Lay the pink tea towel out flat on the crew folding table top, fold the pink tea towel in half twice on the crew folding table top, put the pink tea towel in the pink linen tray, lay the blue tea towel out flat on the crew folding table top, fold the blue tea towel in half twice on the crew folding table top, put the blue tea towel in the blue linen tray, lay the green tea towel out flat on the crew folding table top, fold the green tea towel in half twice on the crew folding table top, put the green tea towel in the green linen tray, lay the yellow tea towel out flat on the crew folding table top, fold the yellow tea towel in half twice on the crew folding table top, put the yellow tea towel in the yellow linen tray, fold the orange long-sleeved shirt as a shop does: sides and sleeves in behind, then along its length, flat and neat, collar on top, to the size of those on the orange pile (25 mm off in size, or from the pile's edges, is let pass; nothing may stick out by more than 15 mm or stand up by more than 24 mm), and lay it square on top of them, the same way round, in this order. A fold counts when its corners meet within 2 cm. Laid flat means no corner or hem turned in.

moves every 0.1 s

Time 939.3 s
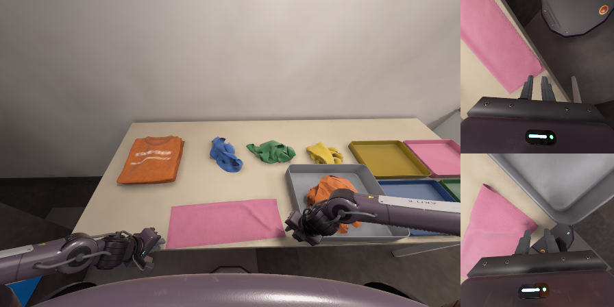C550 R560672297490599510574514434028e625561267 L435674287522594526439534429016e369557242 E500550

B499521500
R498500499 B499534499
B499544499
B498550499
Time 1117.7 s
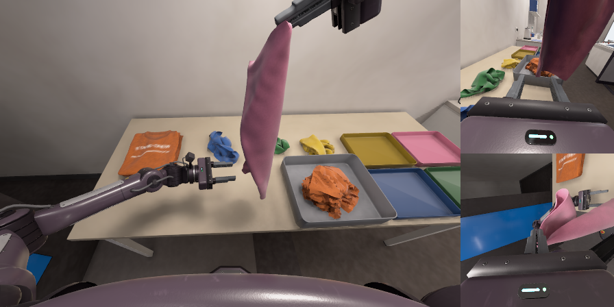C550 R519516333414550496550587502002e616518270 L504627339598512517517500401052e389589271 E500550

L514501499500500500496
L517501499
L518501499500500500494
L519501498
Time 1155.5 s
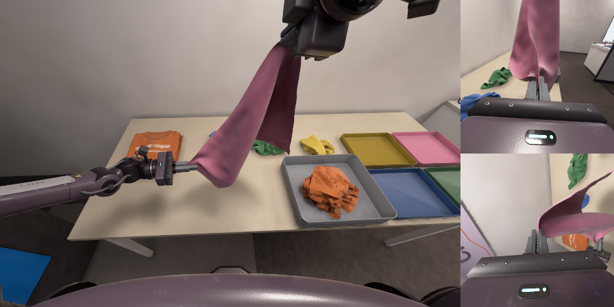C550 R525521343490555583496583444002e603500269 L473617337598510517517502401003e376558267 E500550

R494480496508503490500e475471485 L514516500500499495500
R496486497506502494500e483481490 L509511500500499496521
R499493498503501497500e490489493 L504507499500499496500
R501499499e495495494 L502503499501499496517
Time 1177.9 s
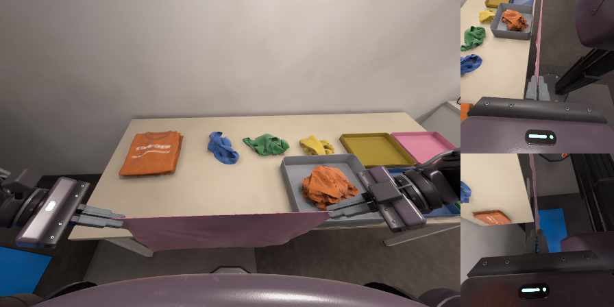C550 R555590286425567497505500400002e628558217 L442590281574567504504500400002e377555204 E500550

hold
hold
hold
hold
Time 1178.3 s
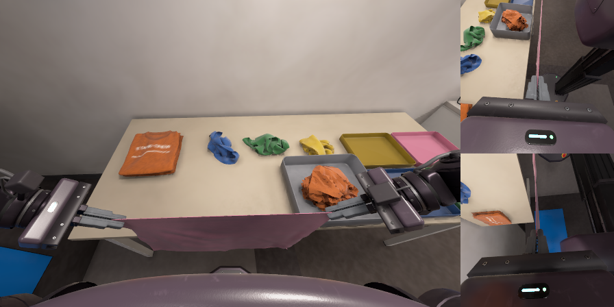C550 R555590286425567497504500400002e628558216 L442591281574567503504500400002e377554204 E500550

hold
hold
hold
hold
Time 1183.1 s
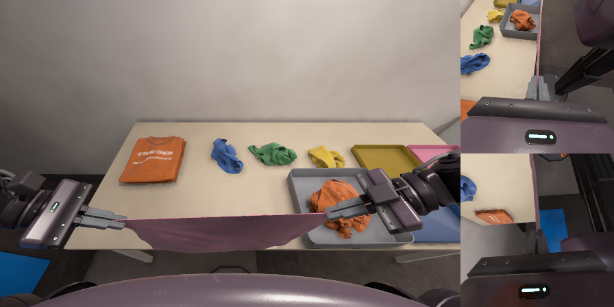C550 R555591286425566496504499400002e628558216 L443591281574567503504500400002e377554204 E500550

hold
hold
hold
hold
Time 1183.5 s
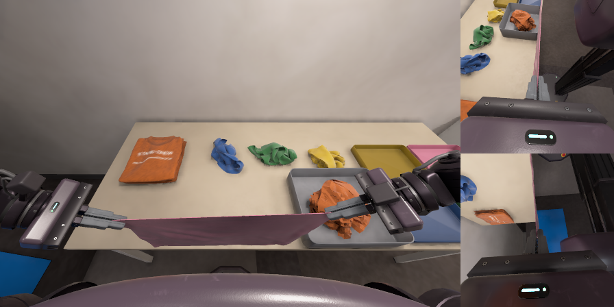C550 R555591286425566496504499400002e628558216 L443591281574567503504500400002e377554204 E500550

hold
hold
hold
hold
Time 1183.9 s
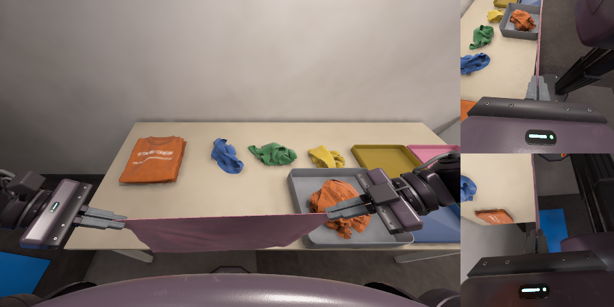C550 R555591286425566496504499400002e628558216 L443591281574567503504500400002e377554204 E500550

hold
hold
hold
hold
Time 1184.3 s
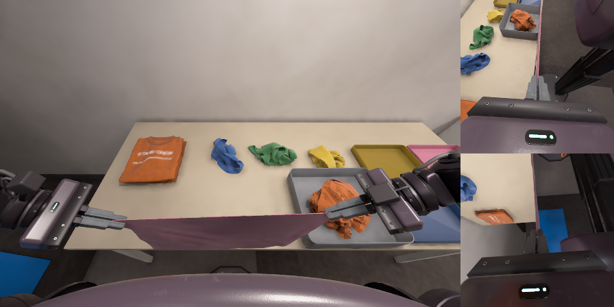C550 R555591286425566496504499400002e628558216 L443591281574567503504500400002e377554204 E500550

hold
hold
hold
hold
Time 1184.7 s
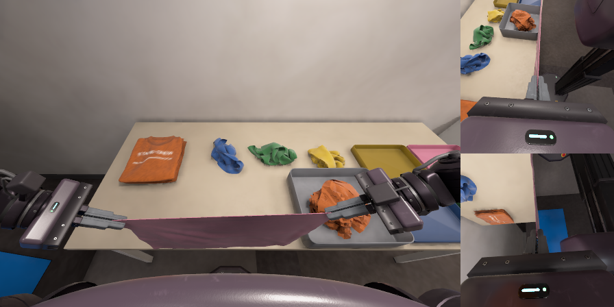C550 R555591286425566496504499400002e628558216 L443591281574567503504500400002e377554204 E500550

hold
hold
hold
hold
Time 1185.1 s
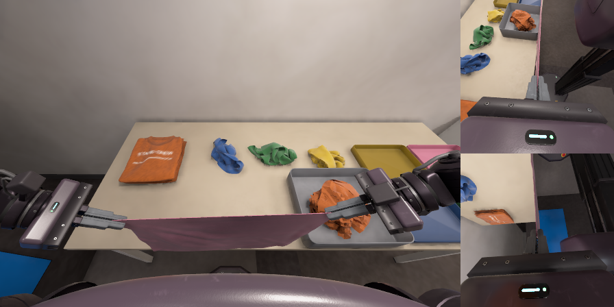C550 R555591286425566496504499400002e628558216 L443591281574567503504500400002e377554204 E500550

hold
hold
hold
R502503499 L498503500
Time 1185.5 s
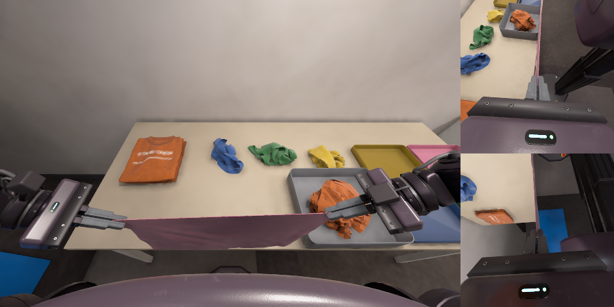C550 R555591286425566496504500400002e628558216 L443591281574567503504500400002e377554204 E500550

R502506497e499497496 L498506500e500494499
R502511496e498494491 L499512499500500499500e501489498
R503516495501501500500 L499517498e501490497
R503520495e496499490 L499519498500501499500e500494501
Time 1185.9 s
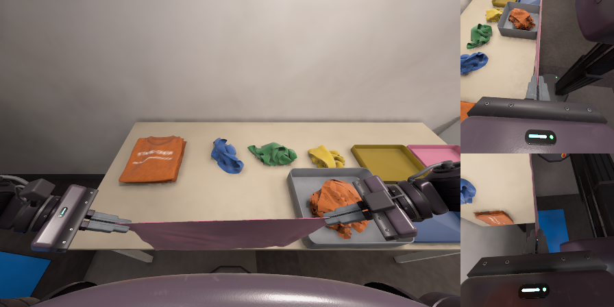C550 R555595284425566497504500400002e627555213 L443596280575566502503500400002e378551203 E500550

R503522494501501500500 L498521498e499495502
R504522494500502501500 L498522498
R505521494e496500491 L499520499501500500500
R505524494500501500500e497502494 L500523498500501499500
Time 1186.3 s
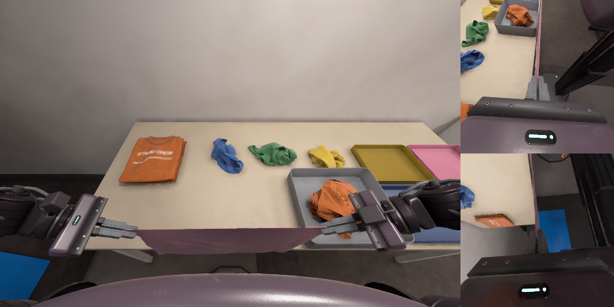C550 R556605281424565498502499400002e626554209 L444605279576565501502500400002e377549204 E500550

R504521495 L499520499
R504521497500502499500 L498521500
R505524499500502498500 L497525503500500501500
R505524508500502496500 L497525511499499504500
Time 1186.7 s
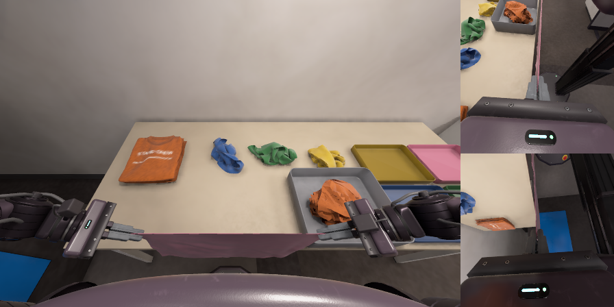C550 R557613281425566500500499400002e625553208 L444613280576565500500500400002e376548207 E500550

R504524518499503493500 L498525520499498507500
R503524526498503491500 L497525527498497509500
R503523530498503490500 L497524530498496510500
R503523531498504489500 L497523530498496511500
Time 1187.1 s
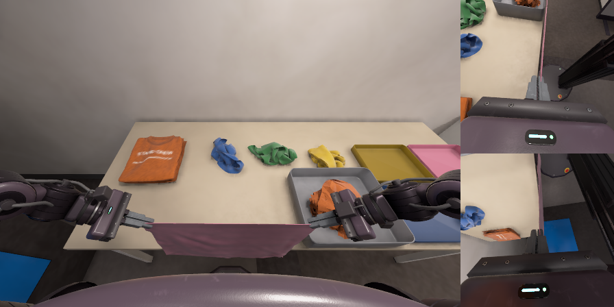C550 R557621291433574500496496400002e630552220 L444621291567574501504497400002e371549221 E500550

R503522530498504488500 L497522529498496511500
R503520528498504488500 L497520528497496511500
R503517529499504489500 L497518530498496511500
R503517530499504489500 L497519530498496511500
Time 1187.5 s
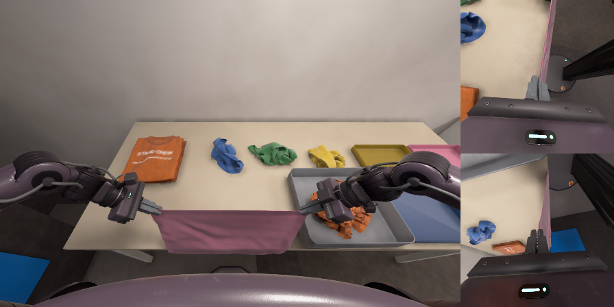C550 R557629302444583500490494401002e632552238 L444629301556583500509494401002e369551239 E500550

R504517531498504488500e496495546 L497519529498495511500
R504518531498504489500e493494545 L497519529498495511500
R503519530498504489500e490496543 L497520530498495511500
R503520529498506490500 L497521529498494510500e510505539
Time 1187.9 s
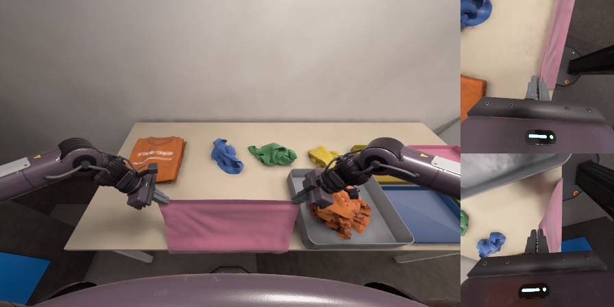C550 R557639316457591500483492402002e629551257 L444639315542591500516492402002e372554256 E500550

R503519529499507491500 L498520529498492508500
R503520526499508491500 L498520528498491508500
R503520526498508491500 L499522526498491508500
R503521526498508492500e482498534 L498522526498492508500
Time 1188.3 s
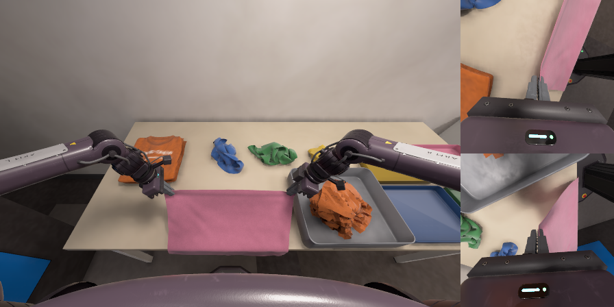C550 R557647328467594501471491405002e624552271 L444647327533595501528491405002e377555270 E500550

R502521526498508492500e480500533 L498522527498492508500
R503521527499508491500 L498523528498491508500e521510531
R504522527499508491500e477506530 L497524528498491508500e522513529
R503521527498508492500 L497522527498491508500
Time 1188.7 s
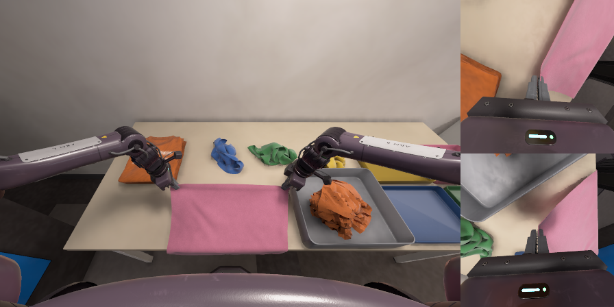C550 R557657339477597501459491409002e615555284 L444657339523597501540491409002e385559283 E500550

R503519528498508492500 L497520527499491508500
R504520526499508492500 L498520525499491507500e527504527
R505520525499508492500 L498520524499492507500
R506518523499508493500 L498520523499492506500
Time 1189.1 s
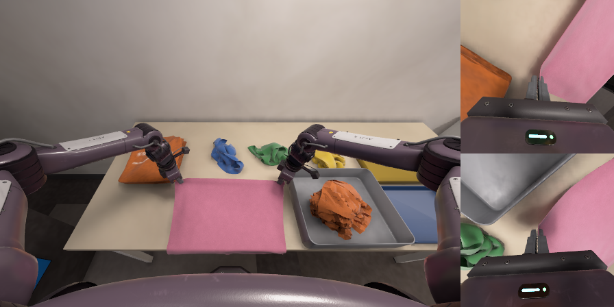C550 R557666349486599499449492415002e604559295 L444665350514599500550493414002e396562293 E500550

R506517522500508494500 L498521521499491506500
R506517522500507494500 L499520520500491505500
R506518521500507494500 L499520519500492505500
R505518521500508494500 L498520519500492505500
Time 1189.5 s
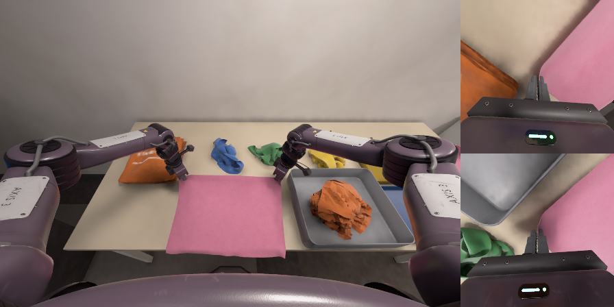C550 R557673357491600500440494420002e593565301 L444672357509600500559495419002e407567300 E500550

R504518520500507494500 L497519519500492505500
R504516518501506495500 L497518516500493505500
R504513514501505495500 L497517512500494504500
R505512510500504496500 L497515508500495504500
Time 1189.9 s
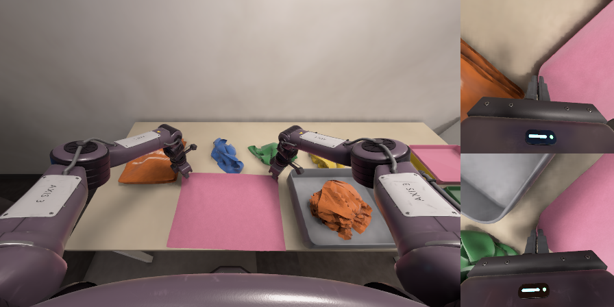C550 R557681365496600499433497426002e581571304 L444680365504600500567497425002e419572304 E500550

R505511508501504496500 L497514506500495504500
R505510507501503496500 L497514504500496503500
R505509506501502496500 L497513504501497502500
R505506504501502497500 L496509503501497502500
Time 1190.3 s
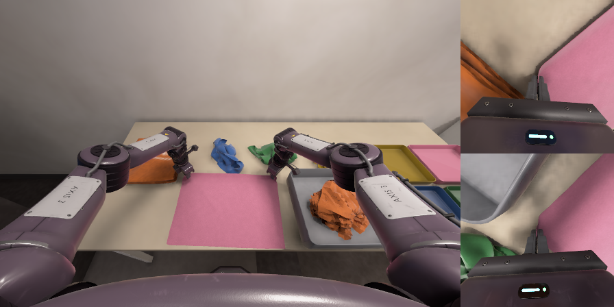C550 R557686367498600500430498428002e572576305 L444684368502600500569499428002e428577305 E500550

R505502503 L496506501
R505502501
R504501500
L497503499500499502500
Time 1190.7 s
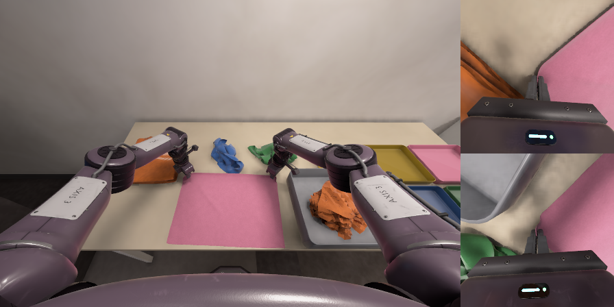C550 R557686369499600500429499429002e570577306 L444685369501600500570499429002e431578305 E500550

hold
L497503498
hold
R505500500 L497505497
R505501500500501498515 L497507497501499501514
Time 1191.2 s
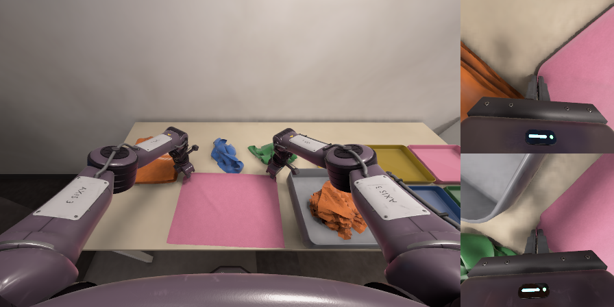C550 R557686369499600500429499429002e570577306 L444686369501600500570499428002e432578306 E500550

R505502500500500498509 L497507498500499501509
R505501500500500498523 L496507497500499501523
L496506497
R500498502501500500513 L499504497500499501528
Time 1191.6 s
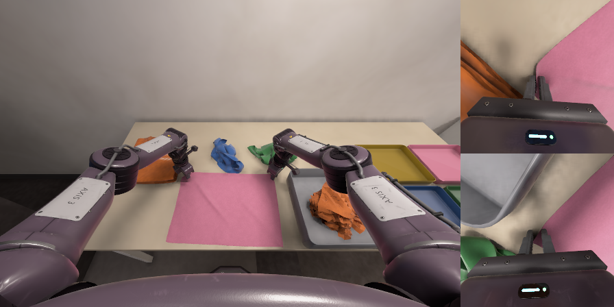C550 R558687368500600499429500430017e568578306 L443687369500600501570500429011e433579305 E500550

R502498502 L499501499
R505499502 L497500500
R506499503 L495501502500500500500e520504500
R507499504e481505501 L494500504e524506499
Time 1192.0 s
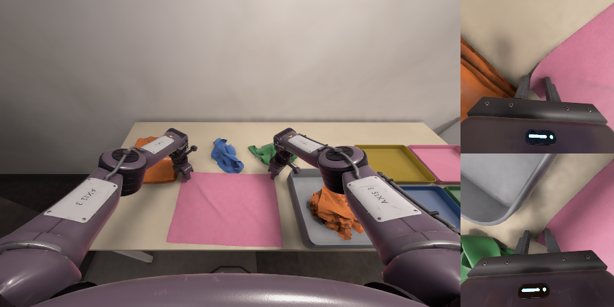C550 R560687370500600500429500430031e566579306 L442688370500600500571500429030e438581305 E500550

R506500504e480506499 L495499505e522507498
R506499504e481507499 L494498504e515506498
R505494503 L495494502e504499501
R505488501 L496488501e493490505
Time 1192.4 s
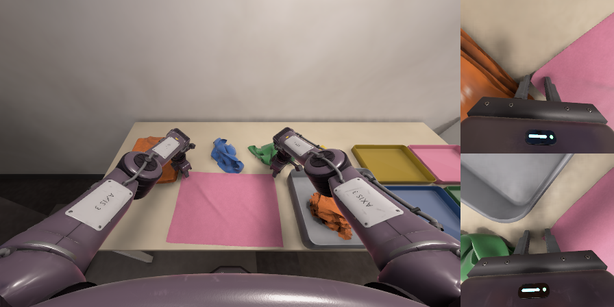C550 R562686373500600500429500430031e559581305 L439687373500600500571500429030e444582304 E500550

R504481499 L496482500
R502477498 L498477498
R500473498 L499474497
R499473497 L499474497
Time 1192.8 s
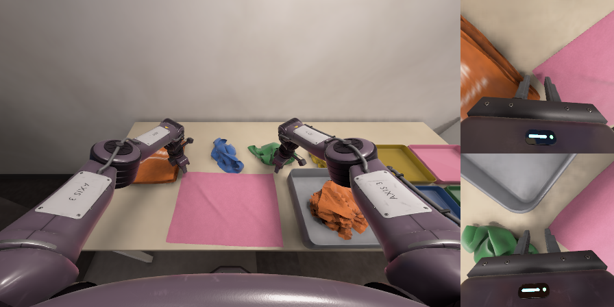C550 R563677374500600500429500430031e570572307 L438677374500600501571501429030e433574307 E500550

R500477498 L499479496
R501484498 L500484496
R501492498 L500492497
hold
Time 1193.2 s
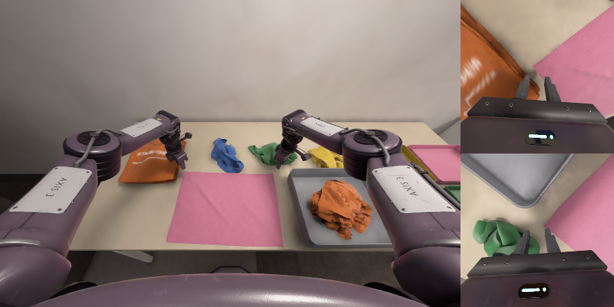C550 R564669375500600500429500430031e575567307 L438670374500600500571501429030e426568307 E500550

L500500498
hold
hold
hold
R499500497 L500500497
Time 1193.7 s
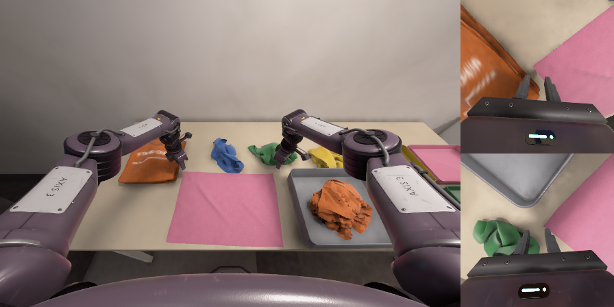C550 R564669374500600500429500430031e575567307 L438670374500600500571500429030e427568307 E500550

R498500497 L501500496
hold
hold
hold
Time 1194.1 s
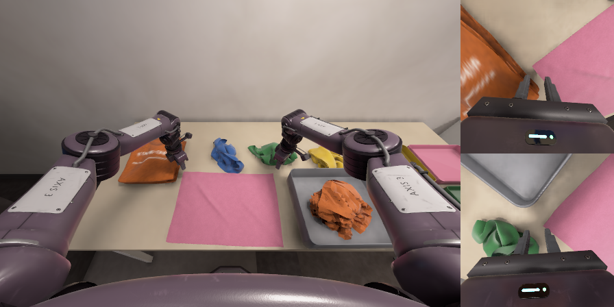C550 R563669374500600500429500430031e575567307 L438670374500600500571500429030e426568307 E500550

R499499495500498500500 L500499498500502500500
R497497492500495500500 L501498497500505500500
R494494488500490500500 L503496496500510500500
R491492484500486500500 L504494495500514500500
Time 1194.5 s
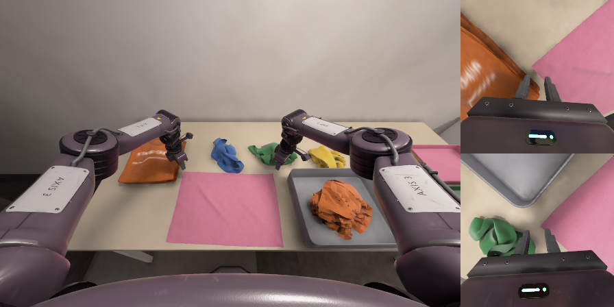C550 R562668372500600500435500424031e579565307 L439669373500600500565500424030e425567307 E500550

R489492481500483500500 L506493495500516500500
R488493480500483500504 L506493496500518500505
R488493480500483500500 L506494496500518500500
R488492480500482500500 L506494495500518500500
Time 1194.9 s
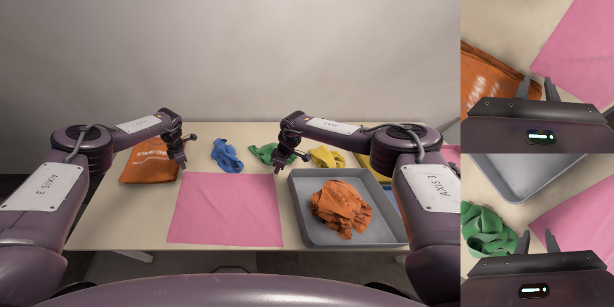C550 R557664364500600500456500410031e587561305 L441666372500600500543500410030e424564307 E500550

R488492481500482500500 L506493495500518500500
R488492481500482500505 L505493495500517500500
R488492481500482500500e503487500 L506493496500517500500
R488492481499483500500 L506493496500518500500
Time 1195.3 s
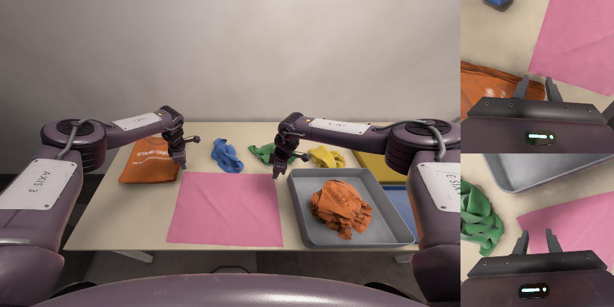C550 R551661356500600501483501401036e591556303 L444663371500600500517500401035e422560308 E500550

R487492481499483500500 L506494496500518500500
R487493480500482500500 L505494496500517500503
R486494480500482500503 L506494496500517500500
R486494481500482500500 L506495496500518500500
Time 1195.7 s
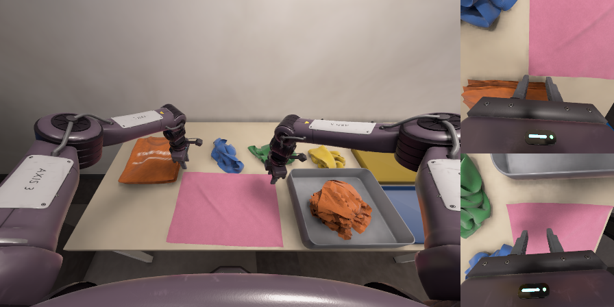C550 R545657348500600500510500400039e593553303 L447660370500600500490500400035e422557308 E500550

R484496481500482500495 L507497496500518500500
R482499481500483500500 L507500496500518500496e507492502
R481500481500483500500e492495505 L506500497501518500500e506492502
R481500481500482500505 L506500497500517500500
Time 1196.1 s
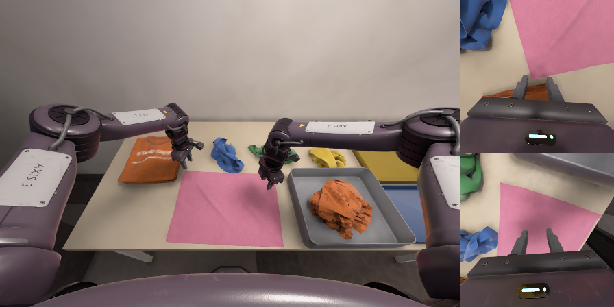C550 R539655341500600500533500406039e591550303 L449659369500600500466500406038e423553308 E500550

R480501480500482500500 L506500496500517500506
R480503479500483500500 L507502495500518500500
R479501481500483500500 L507500497500517500500e503501501
R479500480500482500500e486496506 L507500497500517500500e505502501
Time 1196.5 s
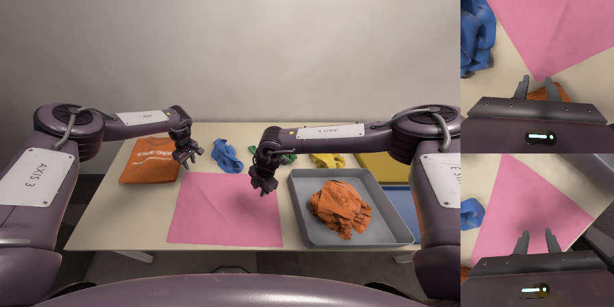C550 R529656332500600500560500420034e587550305 L452659368500600500440500420034e424552309 E500550

R479500479500482500500e485494506 L506500496500518500500
R479500481500482500500e484494507 L506500497501518500500
R481502480500483500500 L507503495500518500500e506500502
R480500481500483500500e484496505 L508500497500517500500e505503501
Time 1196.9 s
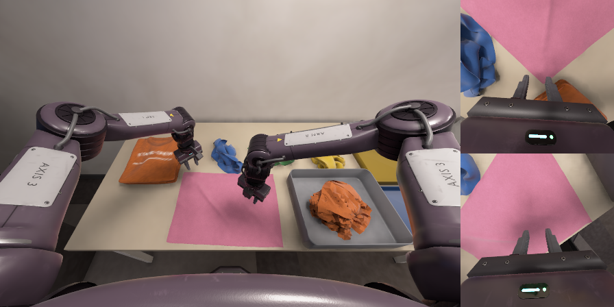C550 R520656324500600501579500439034e582550308 L455660367500600501420500440034e426552309 E500550

R480501479500482500500 L507501496500517500500
R478500481500482500500 L506499497500517500500
R479502480500482500500 L506501496500518500500
R480501480500483500500 L507501497500518500500e506502501
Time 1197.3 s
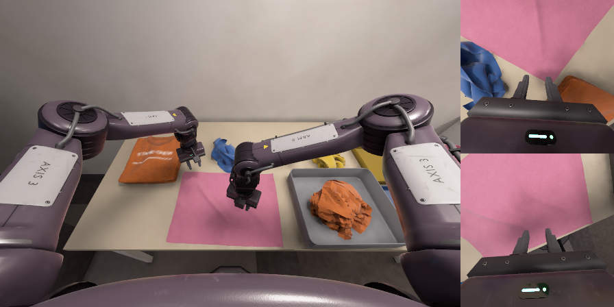C550 R512656316500600500591500460034e573549310 L458660366500600500409500459034e427552310 E500550

R479503482500483500500 L507501497500518500500e505503501
R478504483500483500500 L507502496500517500500e505502501
R477504484500483500500 L506502496500517500500e505501501
R477504484500484501500 L506502497500518500500e506502501
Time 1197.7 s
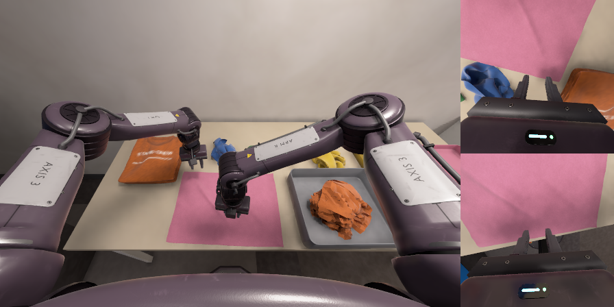C550 R501657308501600500599500488034e563549312 L461660365500600500401500489034e428553310 E500550

R478506484500484500500 L506503497500518500500
R479506484500483500500 L506502497500517500500
R479505484500483500500 L506502498500517500500
R478504485500484500500 L507502498501518500500
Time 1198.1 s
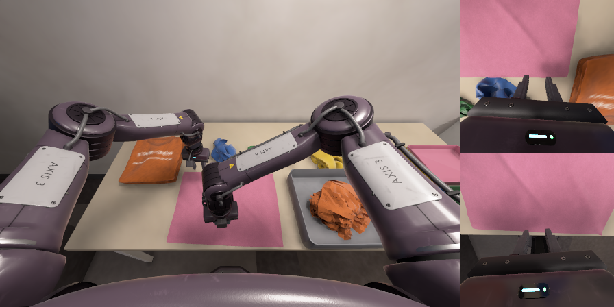C550 R491660301500600500599499514034e552551312 L464662365500600500401500516034e430553310 E500550

R478505485500484500500 L507502496501518500500e502503501
R479505485500484501500 L506502496500517500500
R479504484500484501500 L505503496500517500500
R479504484500483500500 L506502498500518500500
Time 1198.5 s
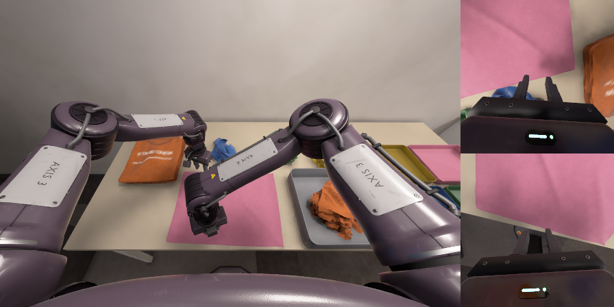C550 R482661295500600500593500537034e542552310 L467662364500600501409500542034e431553310 E500550

R479505484500483500500e481510495 L506503497500518500500e505504501
R478505484500484500500e486517495 L507503497500517500500
R479505485500485500500e486516494 L506503497500516500500
R482505487500486500500e487514494 L506502498500515500500e506500501
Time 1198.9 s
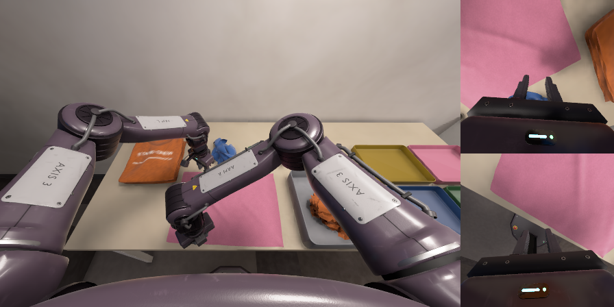C550 R472663288500600500581500559034e533559307 L469663363500600500423500564034e433554311 E500550

R487503490500489501500e492510496 L505501498500511500500e503503500
R492502494501493501500e496507498 L504501498500507500500e502504500
R497501497 Le502501500
L501500498500501501500
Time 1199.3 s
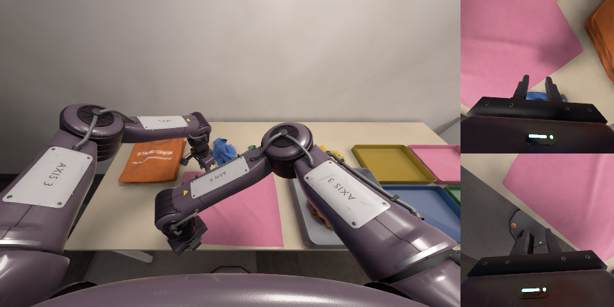C550 R468663286500600501573500568034e530562306 L470663363501600500432500573034e433555311 E500550

R501501499500500500500
hold
hold
hold
R501500500 L501501500
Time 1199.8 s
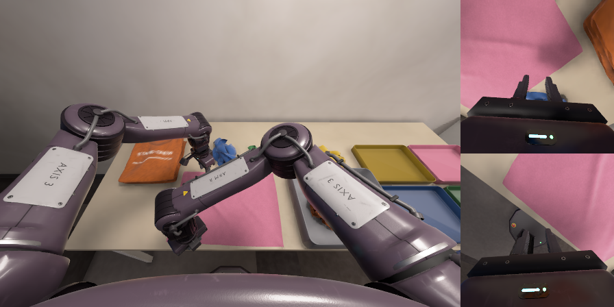C550 R468664286500600500573500568034e530562306 L470663363500600500432500573034e433555311 E500550

R502501501
R502501501
hold
L501500499
hold
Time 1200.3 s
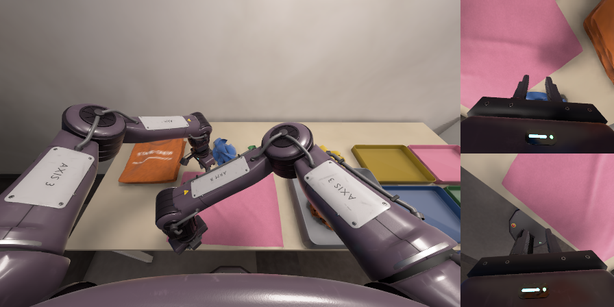C550 R468664286500600500573500568034e530562306 L470663363500600500432500573034e434555311 E500550

B501503500
B504513500
B508527499
B511538499
